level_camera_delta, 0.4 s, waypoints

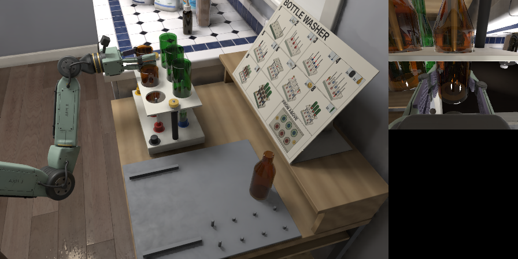R -147 559 913, 95 0 30, -30 0 95, 56. Base. Camera 1582, 0 70 71, 100 -1 0

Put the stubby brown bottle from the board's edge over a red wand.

R500516500500500500490 B500500500
